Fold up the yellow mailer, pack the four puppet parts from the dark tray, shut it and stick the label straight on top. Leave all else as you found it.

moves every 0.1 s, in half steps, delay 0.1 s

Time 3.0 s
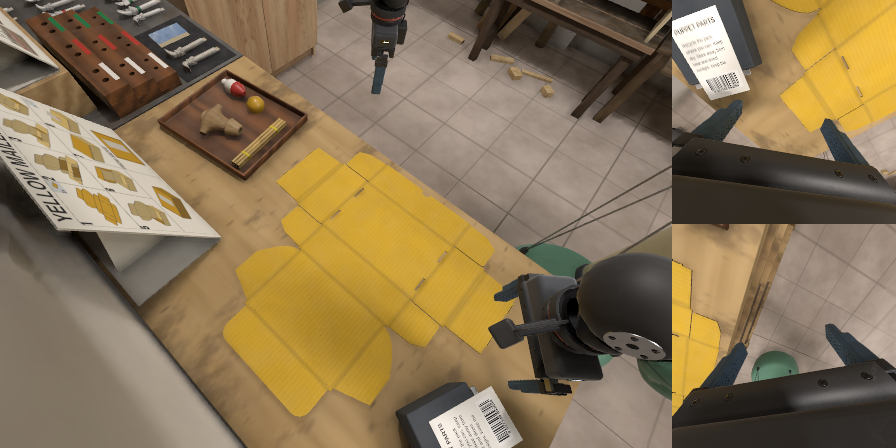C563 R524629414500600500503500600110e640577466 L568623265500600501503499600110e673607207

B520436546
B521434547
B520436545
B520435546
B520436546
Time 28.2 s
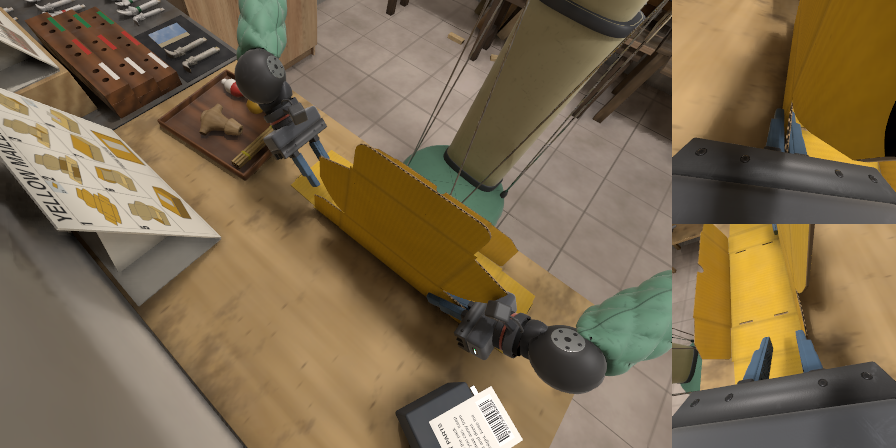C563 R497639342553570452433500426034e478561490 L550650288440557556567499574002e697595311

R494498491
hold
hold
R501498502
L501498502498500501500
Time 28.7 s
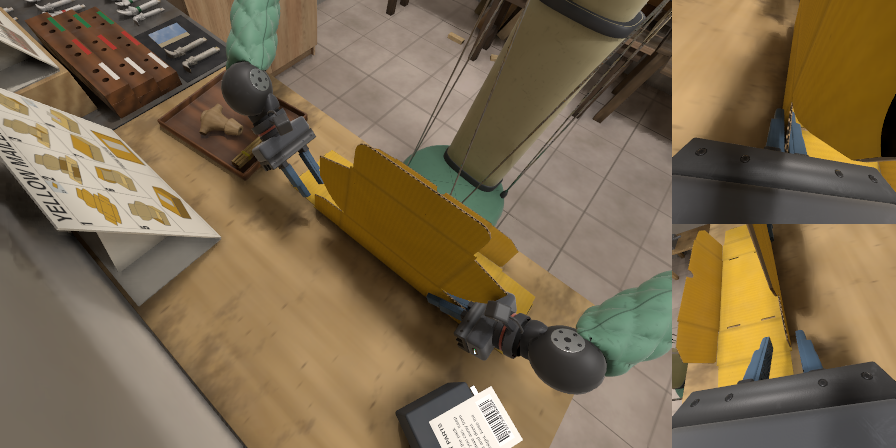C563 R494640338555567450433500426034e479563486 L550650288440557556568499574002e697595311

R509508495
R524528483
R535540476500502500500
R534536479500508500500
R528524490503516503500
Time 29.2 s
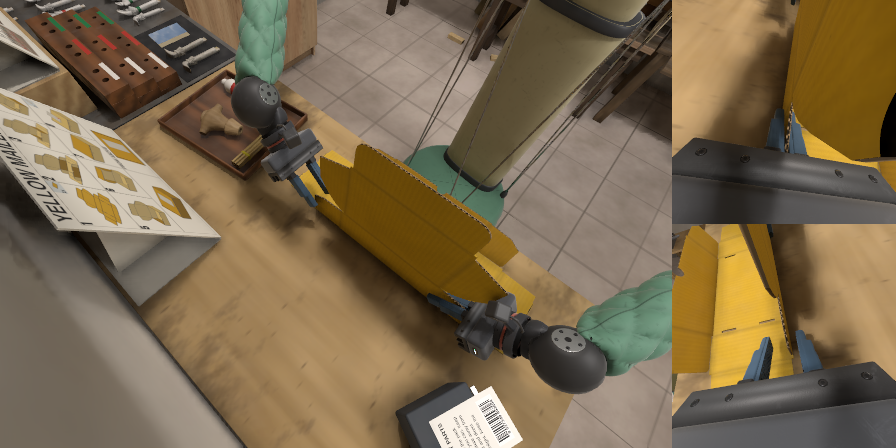C563 R499646334554567450432500427034e482568481 L550650288440557556567499574002e697595311

R524512504505528505500e495490503
R518500512505534505500e485476514
R516496514505536505500
R520496511505536505500
R517496508507536504500
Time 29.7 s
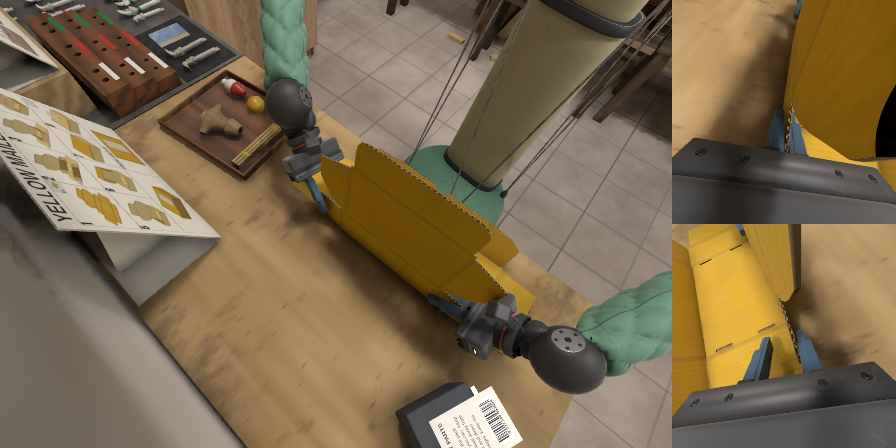C563 R505649335536572440414500448034e478561486 L551650288440557556568499574002e697595311

R515496502511534503500
R515496502511534503500
R515496502511534503500
R516498504511534503500e518532491
R513496503513534503500
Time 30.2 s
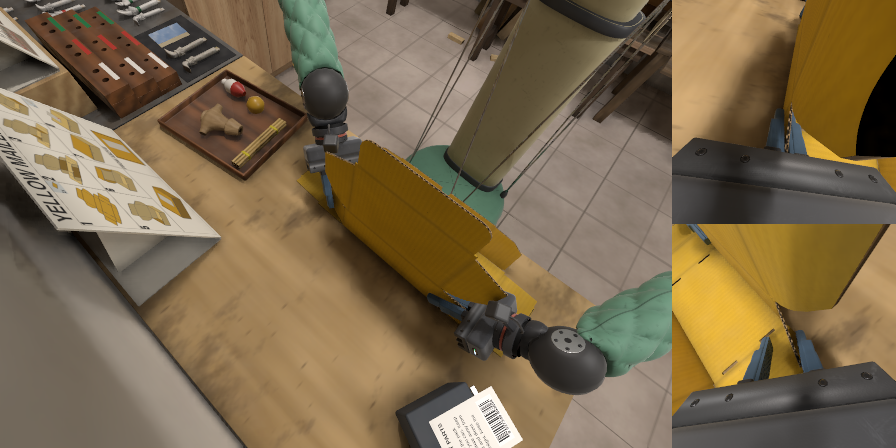C563 R509649336514579440402501478034e479564486 L551650288440557556568499573002e697595311

R511496501513534503500
R510498499513534501500
R515498500515536500500
R512496499512536499500
R512496499512536499500
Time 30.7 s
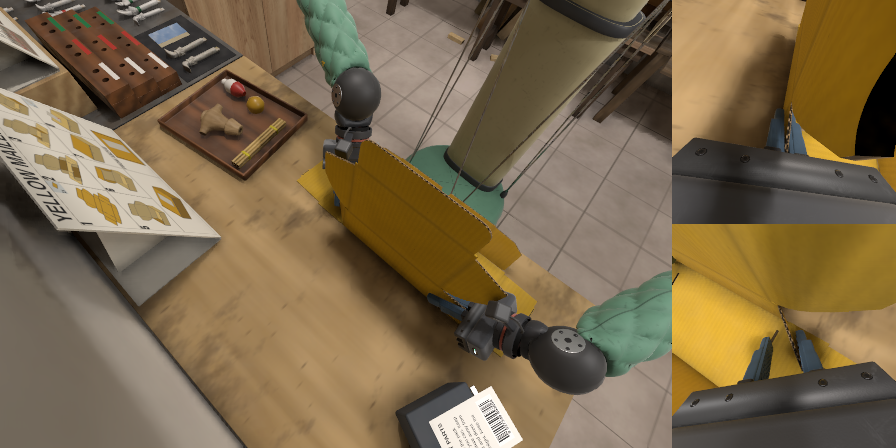C563 R512648335497585447400501507034e484571483 L551650288440557556568499573002e697595311

R512498497512534497500
R512496497512536497500e522520457
R512498499512534497500
R512498497510534497500
R514498496507536496500
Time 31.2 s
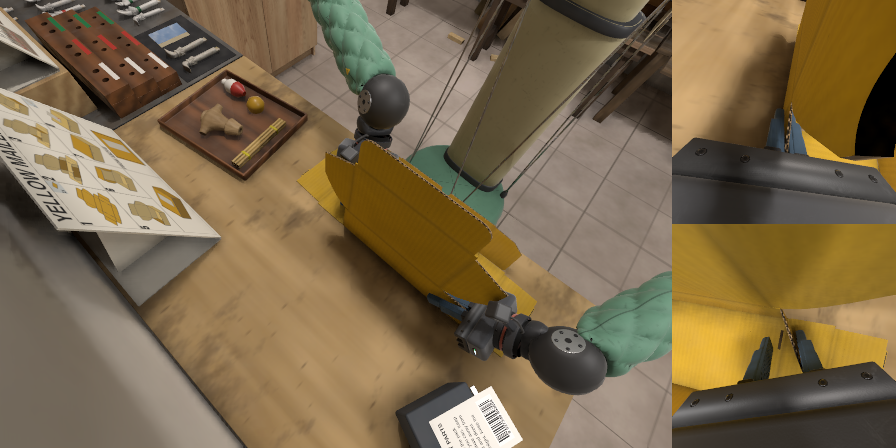C563 R515648334482590461409501542034e491578474 L551650288440557556568499573002e697595311

R514496496505536497500
R522496488507532496500
R533496477509522494500e529514436
R537494461509512494500e526506427
R526496452509506494500e525500425
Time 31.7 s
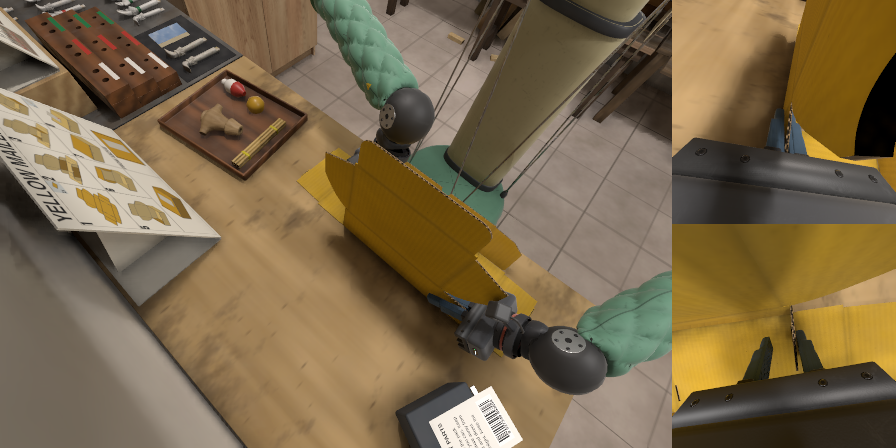C563 R520648330477593472423501564034e496583466 L551650288440557556568499573002e697595311

R516498459
R507498481501500498500
hold
R499496502500498500500
R499496502
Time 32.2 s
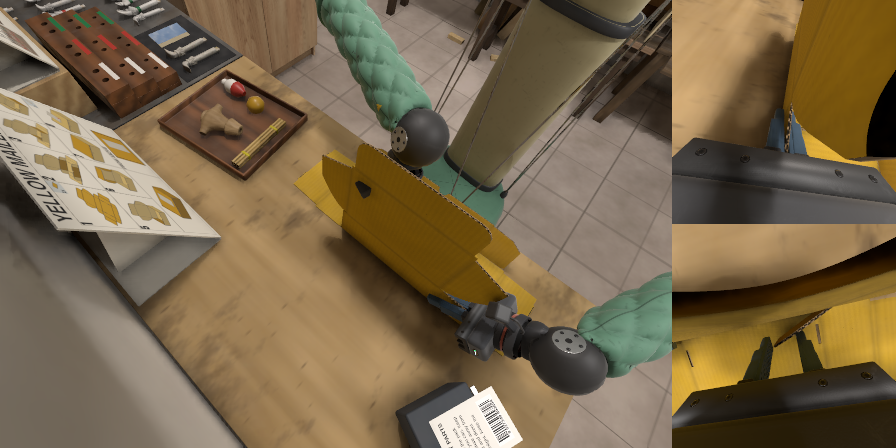C563 R524648322480595477425500567034e500583456 L551650287440557556567499574002e697595311

hold
hold
R500496506
R494498533500498500500
R487498561500494500500
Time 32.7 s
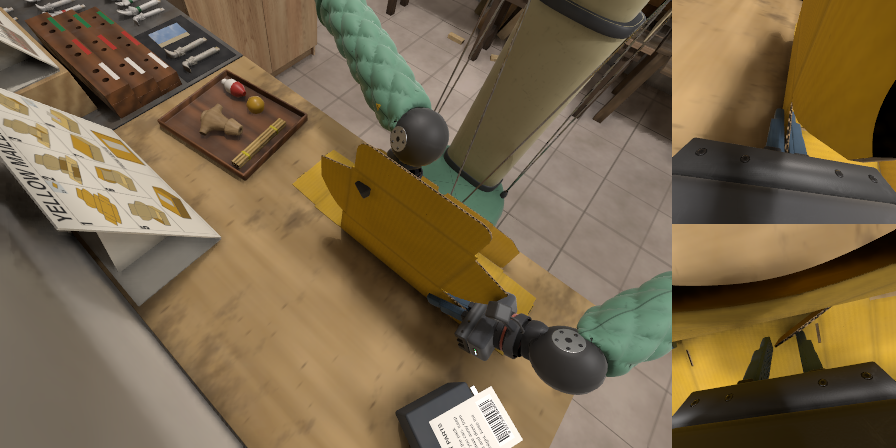C563 R524648322480595477425500566034e500583456 L551650288440557556567499574002e697595311

R476498575500486500500
R472500574501482498500e467482563
R479504576505496495500e478488556
R485506585509514494466e488498555
R480508588510516491500
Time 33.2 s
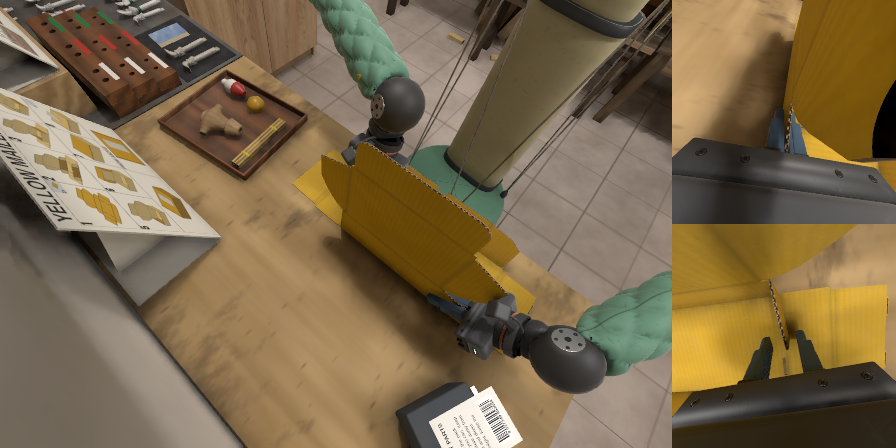C563 R518648341483596477420501560034e492581474 L551650288440557556568499574002e697595311

R464506588510510491500
R456506592509504494500
R465504592507500494500e481478569
R502500593e487484568
R543498584502500499500e501498558
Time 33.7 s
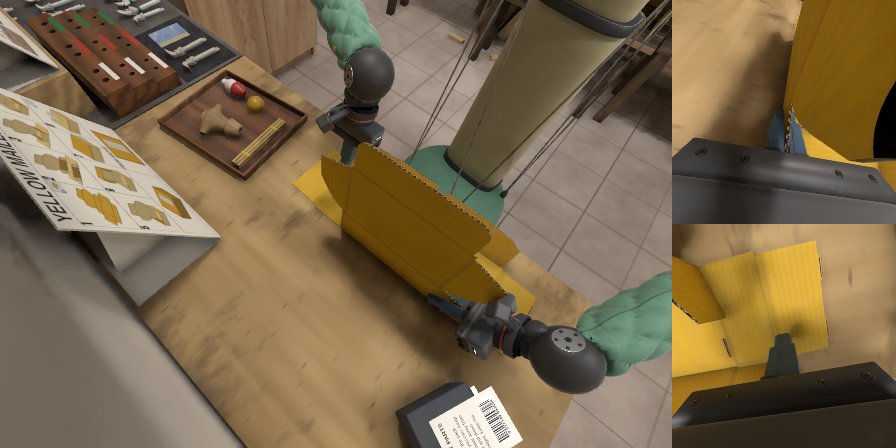C563 R510651368489598486425501566000e488577499 L551650288440557556567499574002e697595311

R566502576e510508547
R573502555e514514527
R572504508e518526481
R561506459e521532439
R524504434e515524424
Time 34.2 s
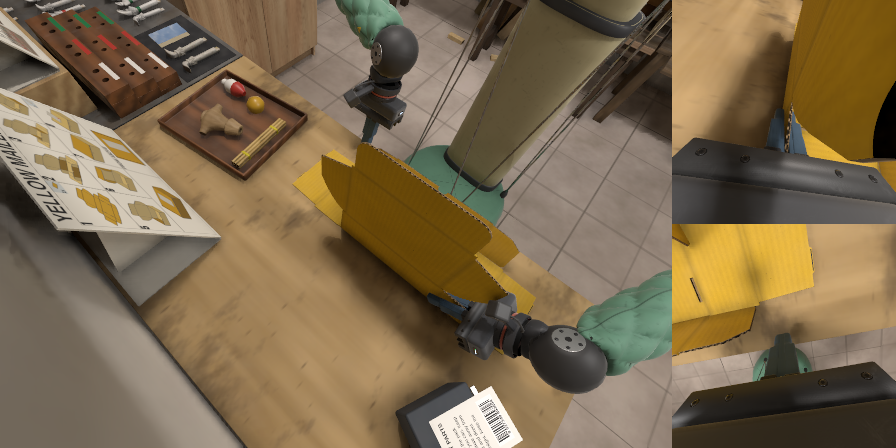C563 R528651379489598486425500566000e492582501 L551650288439557556567499574002e696595311

R481502430e505508432
R457498433e498498438
R451496434e497494441
R464494429e502498431
R486494423e510502423
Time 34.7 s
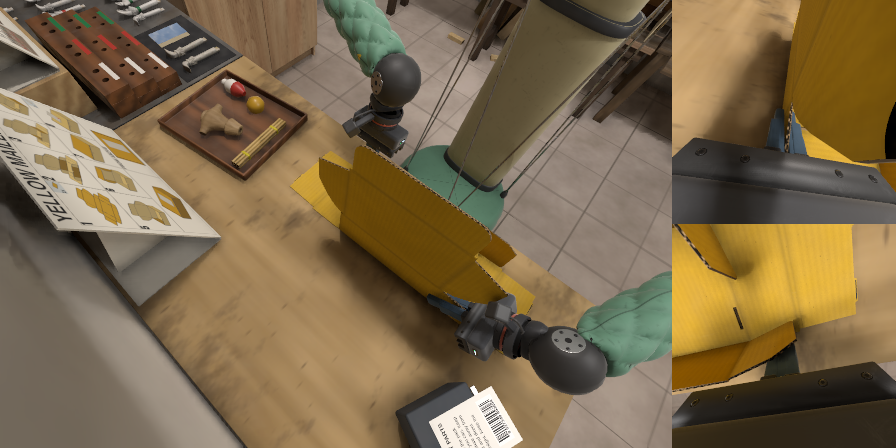C563 R521653360489599487425500566000e492582485 L550650287439557555567499574002e697595311

R518498427e520510418
R540496431e526514421
R554496448e529516432
R560496469e526516450
R558498493
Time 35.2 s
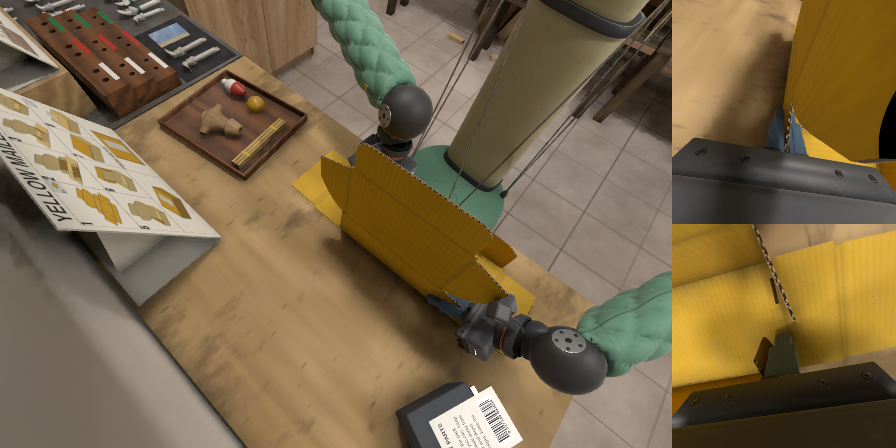C563 R529652342489599487425500566000e498585468 L551650287440557556568499574002e697595311

R553496504
R531498506
R507498504
R473498501
R447498502
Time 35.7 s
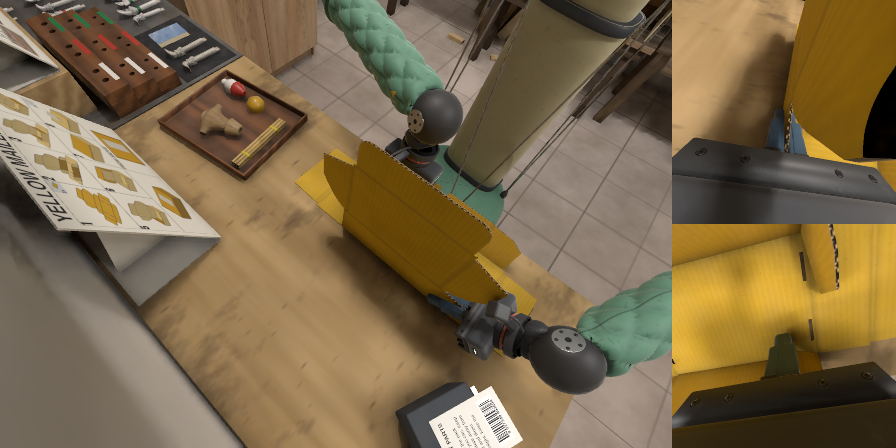C563 R537652341489598487425500566000e499587467 L551650288440557556568499574002e697595311

R439498512
R440498524
R448498537e478482533
R456490545
R472458534491500506500
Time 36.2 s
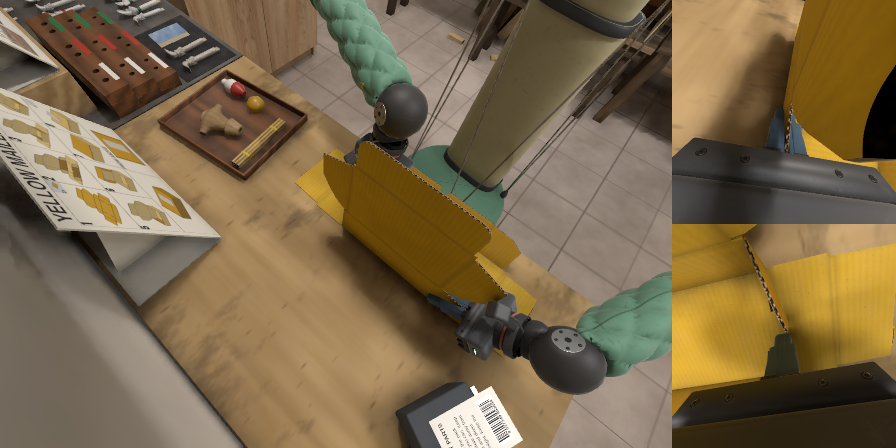C563 R521652347489598487425500566000e493582476 L551650288440557556568499574002e697595311

R484428519485500512540
R490420509482500517540
R495430503478500518540e484482517
R505458495478500518540
R511480489477500521525
